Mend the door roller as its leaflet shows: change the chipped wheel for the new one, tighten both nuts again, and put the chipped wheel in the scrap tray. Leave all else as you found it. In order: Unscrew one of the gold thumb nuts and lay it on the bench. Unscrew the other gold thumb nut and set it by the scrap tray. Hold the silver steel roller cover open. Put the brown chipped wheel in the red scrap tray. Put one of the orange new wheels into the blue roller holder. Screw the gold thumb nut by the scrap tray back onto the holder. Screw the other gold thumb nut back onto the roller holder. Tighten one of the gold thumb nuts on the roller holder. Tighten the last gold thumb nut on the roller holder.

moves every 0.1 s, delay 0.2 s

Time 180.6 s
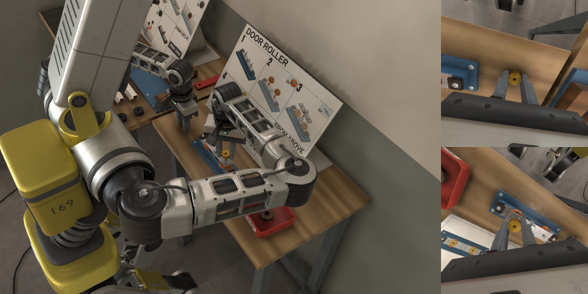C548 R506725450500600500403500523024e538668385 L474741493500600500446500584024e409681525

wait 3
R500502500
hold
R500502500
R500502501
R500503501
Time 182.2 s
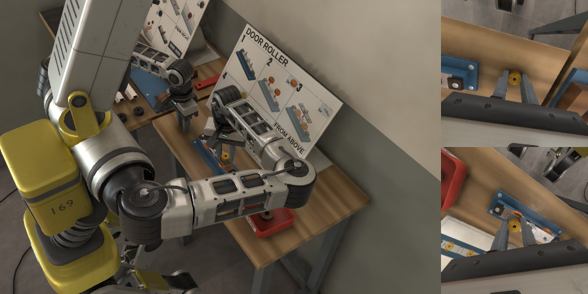C548 R506727450500600500403500523024e538670385 L474741493500600500446500584024e409681525

R500502500
R500502500
R500503500
R500500500
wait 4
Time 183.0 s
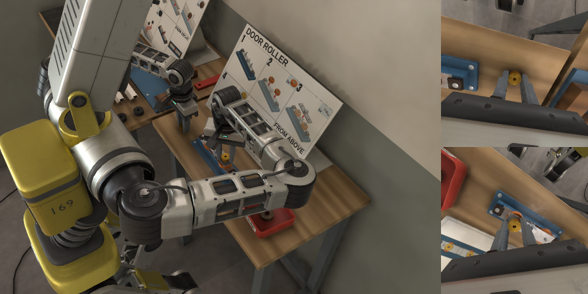C548 R506728450500600500403500523024e538670385 L474741493500600500446500584024e409682525

hold
R500501500
R500502500500502500500
R500502500500512500500
R500502500500525500500
R500502500500540500500
R501501500500550500500
R501501500500554500500
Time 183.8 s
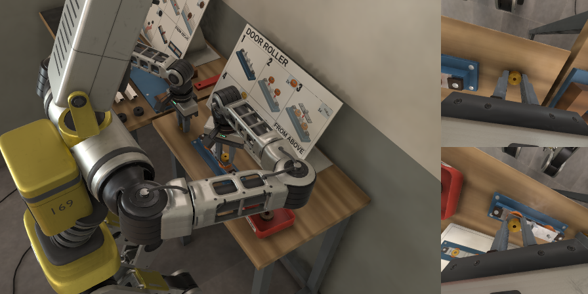C548 R506728450500600500412500547024e538671385 L474741493500600500446500584024e409681525

R501501500500556500500
R501501500500556500500
R501501500500555500500
R501501500500555500500
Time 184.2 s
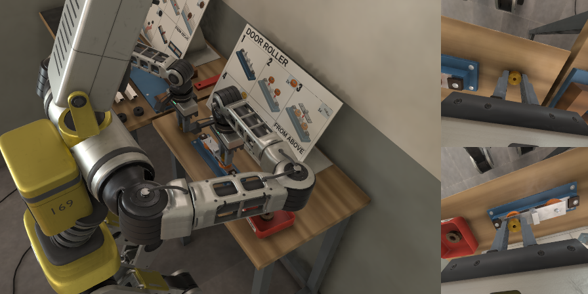C548 R506728450500600500474500597024e537673385 L474741493500600500446500584024e409681525

R501501500500555500500
R501501500500555500500
R501501500500555500500
R501501500500555500500
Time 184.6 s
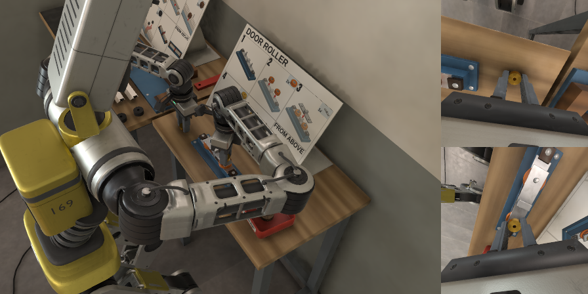C548 R506728449499600500545500589024e537674384 L474741493500600500446500584024e409681525

R501501500500555500500
R501501500500554500500
R501501500500554500500
R501501500500555500500
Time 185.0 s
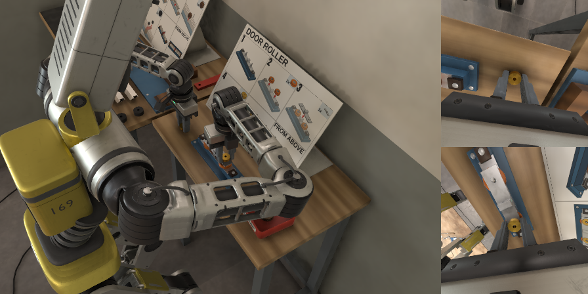C548 R506728449500600500599500517024e537678384 L474741493500600500446500584024e409681525

R501501500499555500500
R501501500499555500500
R501500500500554500500
R501501500500545500500
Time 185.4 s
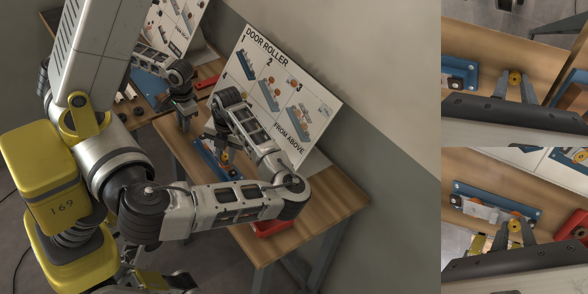C548 R506728449500600500585500448024e536680384 L474741493500600500446500584024e409681525

R501501500500533500500
R501501500500518500500
hold
hold
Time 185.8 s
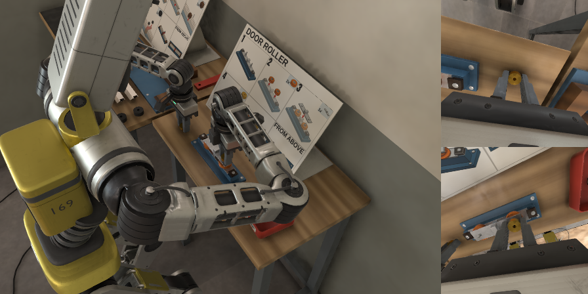C548 R506728449500600500531500405024e535683384 L474741493500600500446500584024e409681525

R501501500500500500514
R501500500500500500509
hold
hold
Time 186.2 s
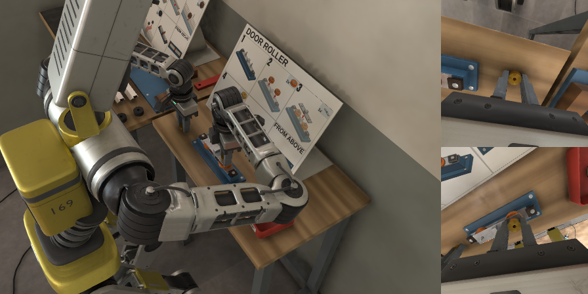C548 R506728449500600500529500404024e535683384 L474741493500600500446500584024e409681525

R500500501500497500500
R500500501500487500500
R499500500500474500500
R499500500500461500500
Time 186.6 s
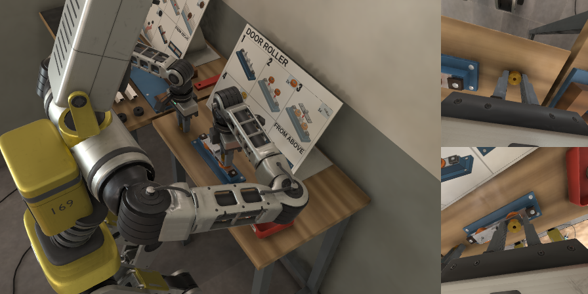C548 R506728450500600500533500406033e535683384 L474741493500600500446500584024e409681525

R500500500500451500500
R500499500500446500500
R500500500500445500500
R500500500501445500500
